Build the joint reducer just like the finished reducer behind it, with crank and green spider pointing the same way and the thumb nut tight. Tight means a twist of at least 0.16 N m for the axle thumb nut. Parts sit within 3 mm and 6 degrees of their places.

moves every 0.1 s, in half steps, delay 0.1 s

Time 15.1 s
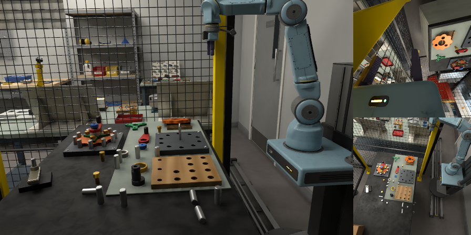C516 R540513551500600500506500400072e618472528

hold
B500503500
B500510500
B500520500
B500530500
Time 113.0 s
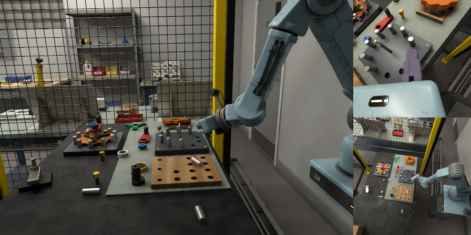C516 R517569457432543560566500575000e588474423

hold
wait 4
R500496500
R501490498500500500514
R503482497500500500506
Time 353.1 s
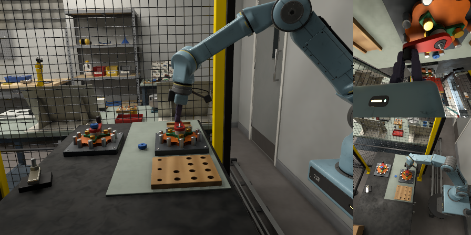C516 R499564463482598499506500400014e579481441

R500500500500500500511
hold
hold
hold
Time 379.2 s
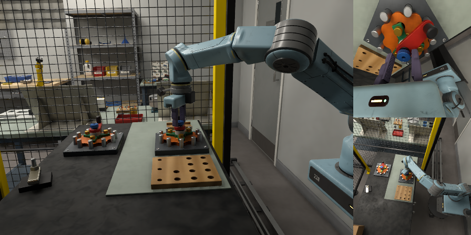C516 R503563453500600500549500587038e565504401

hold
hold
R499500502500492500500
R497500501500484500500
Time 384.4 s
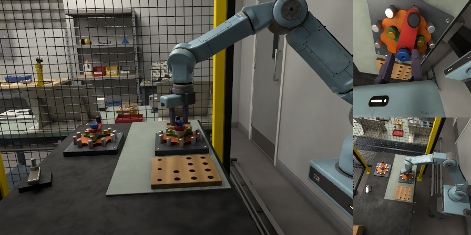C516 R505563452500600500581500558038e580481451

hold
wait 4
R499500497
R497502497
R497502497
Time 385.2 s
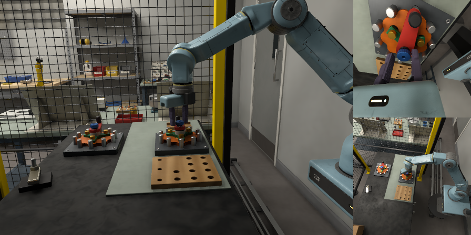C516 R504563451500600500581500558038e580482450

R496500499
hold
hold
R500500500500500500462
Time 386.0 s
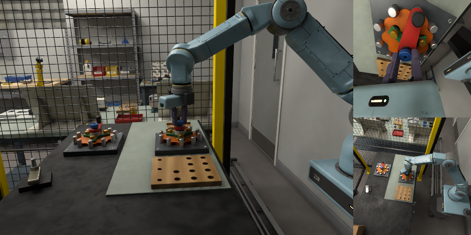C516 R504563451500600500581500558025e580482450

hold
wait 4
R502500501500512500500
R503500499500526500500
R503500497500542500500
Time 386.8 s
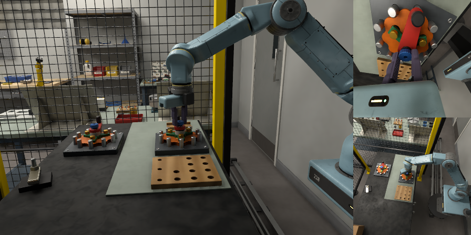C516 R504563451500600500585500553025e580482450

R504500495500554500500
R502500494500560500500
R502500494500560500500
R500500494500560500500
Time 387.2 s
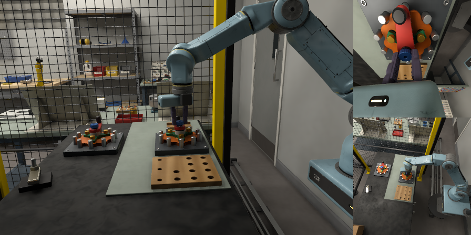C516 R504563450500600500599500516025e580481446

R500500494500560500500
R499500496500560500500
R498500495500560500500
R498500495500560500500
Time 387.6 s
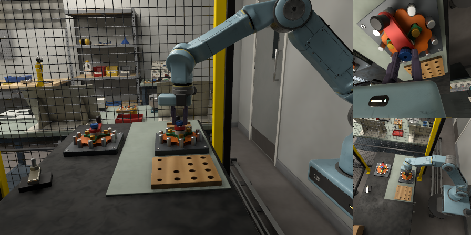C516 R504563448500600500596500471025e579481442

R498500495500558500500
R497500497500560500500
R495500496500560500500
R495502496500560500500
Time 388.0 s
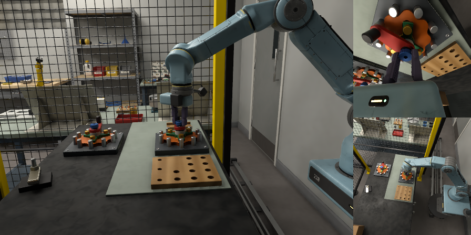C516 R503563447500600500574500433025e578481438

R495502496502560501500e493504472
R494500498500558500500
R494500498500558500500
R494500500500560500500
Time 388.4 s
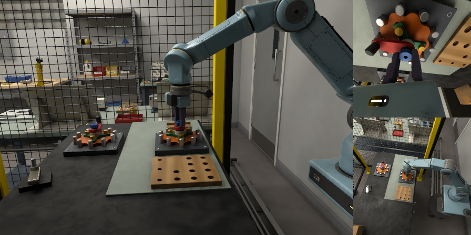C516 R502563446500600500538500407025e577482433

R494500500500560500500
R494500500500560500500
R493500502500560500500
R493500502500560500500
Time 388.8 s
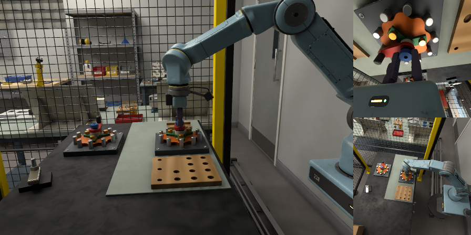C516 R501563446500600499493499400025e575484430

R494500504500558500500
R494500504500558500500
R494500504500558500500
R494500504500558500500
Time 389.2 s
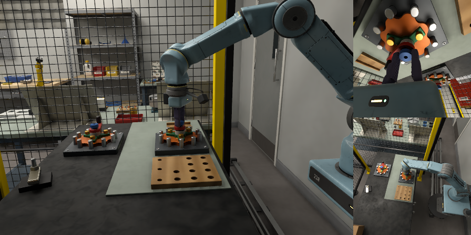C516 R500563446500600500450500413025e574485426

R496500507500560500500
R496500507500560500500
R497500508500558500500
R497500508500558500500
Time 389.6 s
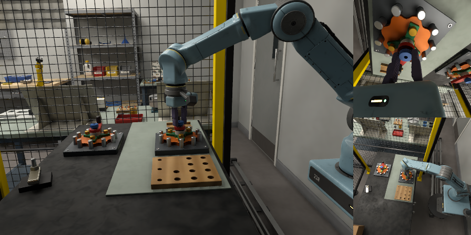C516 R498563447500600500418500443025e572487423

R497500508500560500500
R499500508500560500500
R499500508500560500500
R501500509500560500500
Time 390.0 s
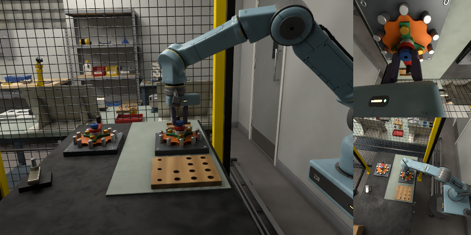C516 R498563449500600500401500485025e571489420

R501500509500558500500e493512478
R504500508500558500500
R504500508500558500500
R504500508500560500500
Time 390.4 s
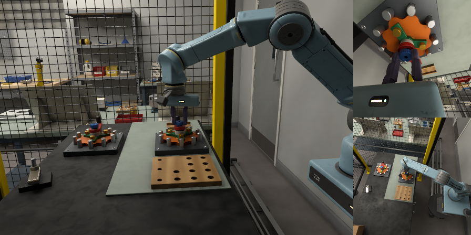C516 R498563450500600500404500529025e569492416

R506500508500560500500
R506500508500558500500
R506500506500560500500
R506500506501560498500
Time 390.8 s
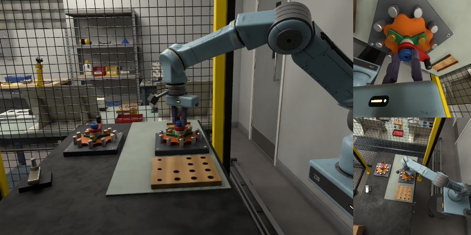C516 R499563451500600500426500568025e568494412

R506500506501560498500
R506500506500558500500
R507500504500558500500
R507498504500560500500
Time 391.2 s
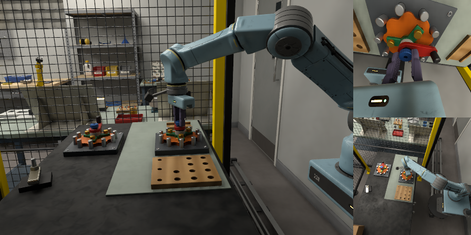C516 R500563452500600500463500593025e567497408

R508498503500560500500
R508498503500560500500
R508498503500560500500
R508498501500558500500
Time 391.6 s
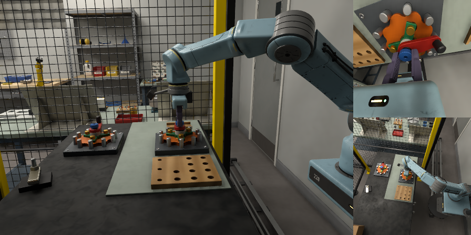C516 R501563452500600500507500600025e566500404

R506498500500558500500
R506500500500548500500e492522480
R504500499500534500500
R502500501500518500500
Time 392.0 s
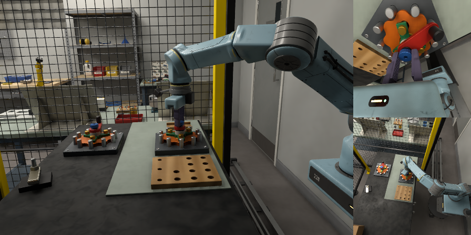C516 R502563452500600500545500590025e565504400

hold
hold
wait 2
R501500503500500500514
R501500503500500500513
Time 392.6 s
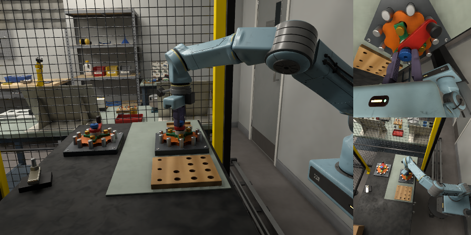C516 R502563452500600500549500587025e565504400

hold
hold
hold
R501500503
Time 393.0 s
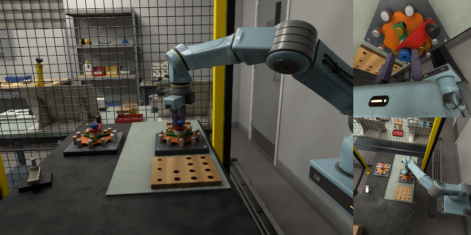C516 R503563452500600500549500587038e565504400

R502500505
R502500505
R501500503
hold
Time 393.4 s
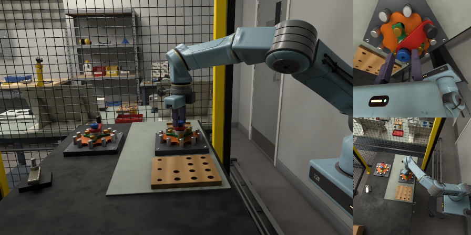C516 R503563453500600500549500587038e565504400

hold
R499500502500492500500
R497500501500482500500
R497498501500470500500
R496500501500458500500
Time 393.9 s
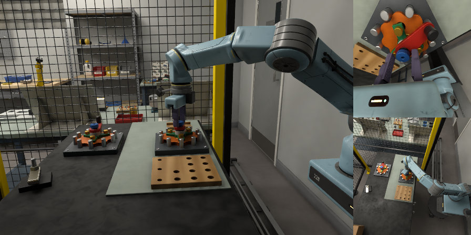C516 R503563454500600500537500593038e565503402

R493500502500444500500
R489500502500434500500
R489500502500430500500
R487500500500430500500
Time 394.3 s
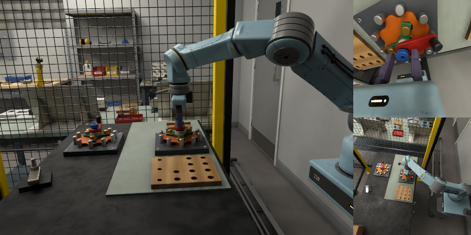C516 R501563454500600500491500600038e566499407

R488500498500430500500
R489500494500430500500
R491500495500430500500
R492498493500430500500
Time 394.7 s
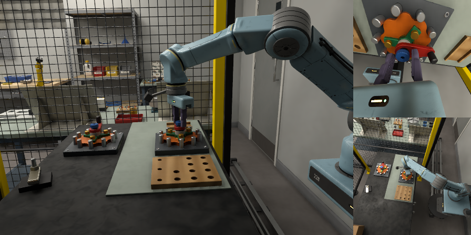C516 R498563453500600500442500581038e567496412

R492500493500428500500
R494500492500430500500
R494500492500430500500
R497500490500430500500
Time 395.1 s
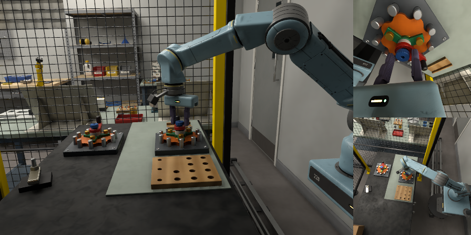C516 R497563451500600500408500540038e568493417

R497500490500430500500
R499498489500430500500
R500498487500428500500
R502498488500428500500
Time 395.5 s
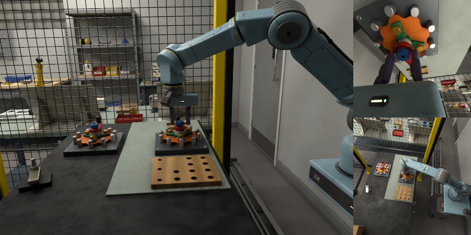C516 R497563449500600500401500488038e570490421

R504500489500430500500
R504502489500430500500
R506500489500428500500e507492509
R507500492500430500500e509490510
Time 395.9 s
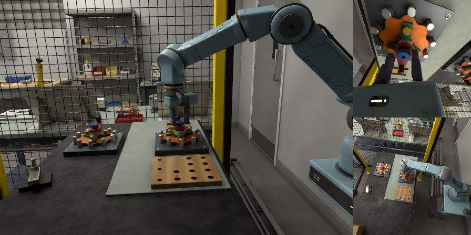C516 R498563447500600500421500438038e572487424

R509500493500430500500
R510498497500430500500
R510498497500430500500
R510500497500430500500
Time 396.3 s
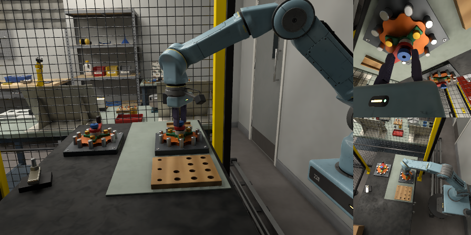C516 R500563446500600500463500407038e574485427

R511500498500430500500
R511500498500428500500
R511502499500428500500
R510502501500430500500
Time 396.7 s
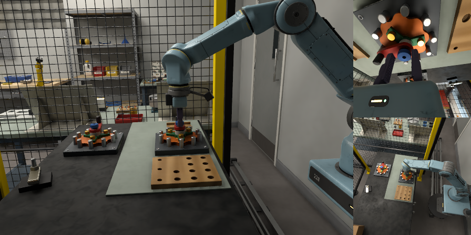C516 R502563445500600500517500401038e577482432

R511500504500430500500
R511498506500430500500
R508500507500430500500
R508500507500428500500
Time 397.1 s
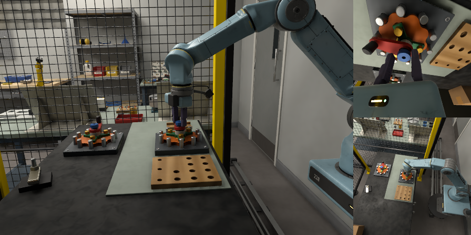C516 R504563446500600500564500423038e579481437

R507500509500428500500
R506500508499430502500
R505500510499430502500
R503500510500430500500
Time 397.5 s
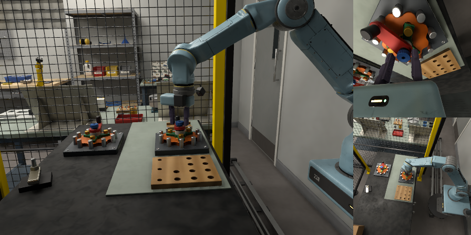C516 R505563448500600500595500467038e580480442

R502500511500430500500
R501500511500430500500
R500498513500430500500
R497500509500430500500
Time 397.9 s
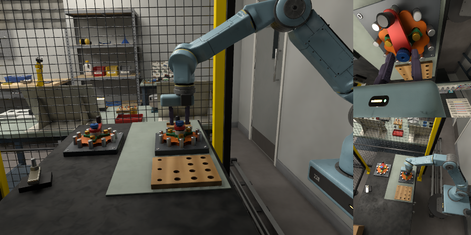C516 R506563450500600500598500520038e581480447

R497500509500438500500
R497500508500452500500
R497500503500466500500
R497502501500478500500
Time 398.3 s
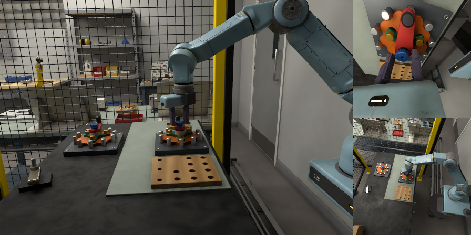C516 R505563452500600500584500555038e581481451

R497502501500488500500
hold
R500500500
hold
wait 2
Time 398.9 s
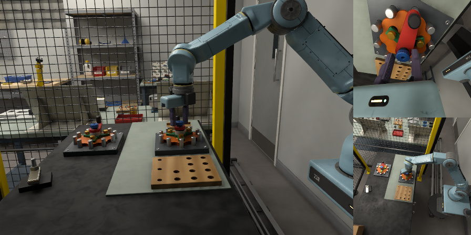C516 R505563452500600500581500559038e580482451

hold
R498500499
R497500497
R496500494
R496500494
hold
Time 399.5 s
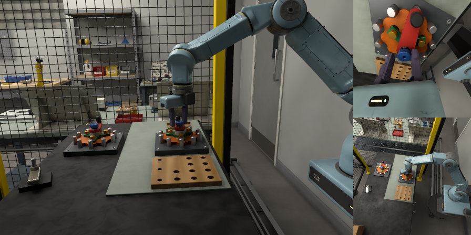C516 R504563451500600500581500559038e580482451

hold
R500500500500500500462
hold
hold
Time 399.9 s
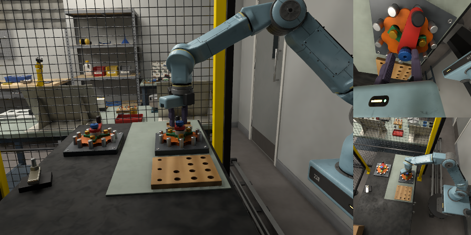C516 R504563451500600500581500559028e580482451

hold
hold
hold
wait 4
R500500500500508500500
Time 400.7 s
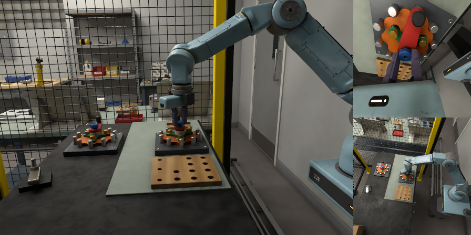C516 R504563451500600500581500559025e580482451

R501500498500518500500
R501500498500528500500
R503500497500534500500
R501500496500538500500
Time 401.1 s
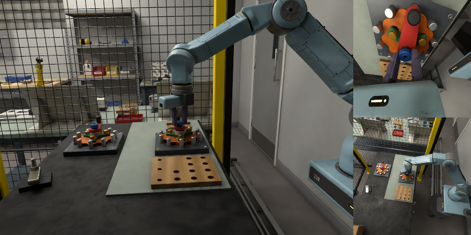C516 R504563451500600500589500546025e580482449

R501500496500538500500
R501498496500538500500
R501498496500538500500
R501498496500538500500
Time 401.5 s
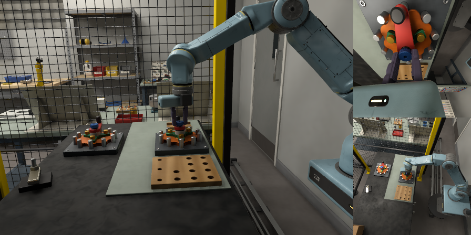C516 R504563450500600500598500518025e580481447

R499498496500538500500
R499498496500538500500
R499498497500538500500e498498480
R499498497500538500500
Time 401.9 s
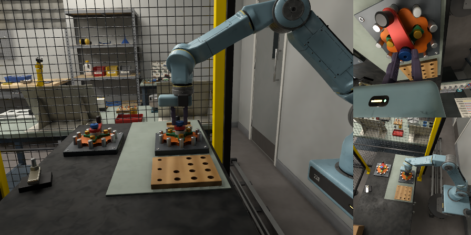C516 R504563449500600500599500490025e579481443

R499498497500538500500
R498498495500538500500
R498498495500538500500
R497498497500538500500
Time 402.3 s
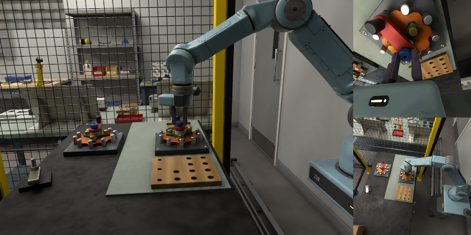C516 R504563448500600500592500462025e579481441

R497500497500538500500
R497500497500538500500
R497500497500538500500
R497500497500538500500
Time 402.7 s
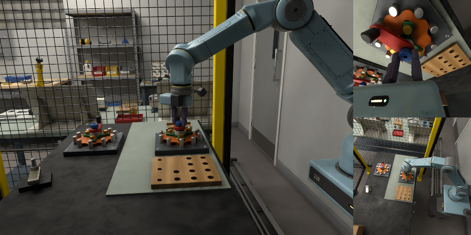C516 R503563447500600500578500437025e578481438

R499500497500536500500
R498498499500536500500
R498498499500538500500
R496498499500540500500
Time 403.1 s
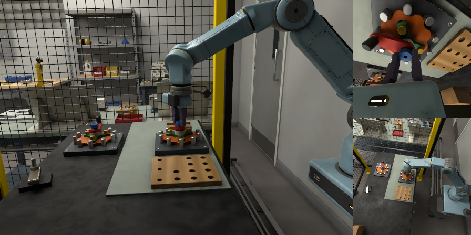C516 R503563447500600500557500418025e578481436

R496498499500540500500
R496498499500538500500
R498498499500536500500
R496498499500538500500
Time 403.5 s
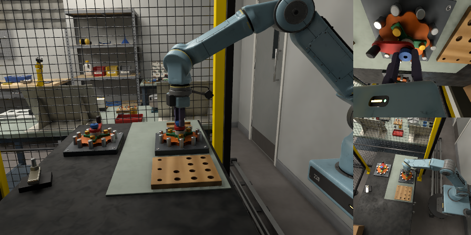C516 R502563446500600500531500405025e577482433

R496498499500538500500
R496498499500538500500
R496498501500538500500
R496498501500538500500
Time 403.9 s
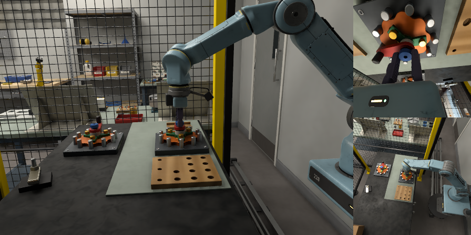C516 R501563446500600500503500400025e576483431

R496498501500538500500
R497498501500538500500
R497498501500538500500
R497498501500538500500
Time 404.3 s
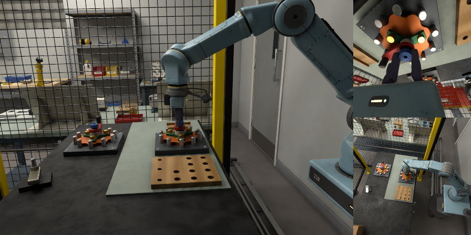C516 R500563446500600500474500403025e575484429

R497498501500538500500
R497498501500538500500
R497498501500536500500
R497498501500528500500
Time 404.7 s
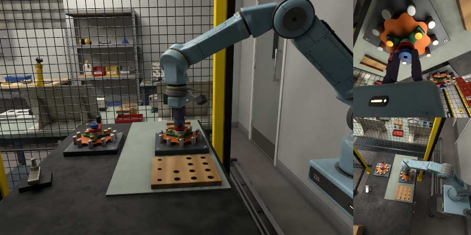C516 R499563447500600500448500415025e574485426

R499498502500522500500
R500498500
hold
hold
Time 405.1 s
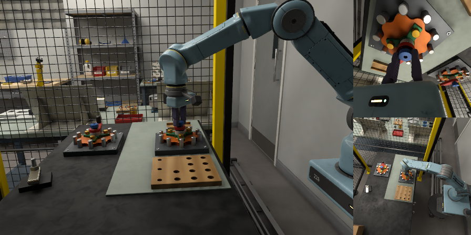C516 R499563447500600500437500422025e573486426

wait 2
R500498500500508500500
R500498500500518500500
R497498501501528498500
R497498501501534498500
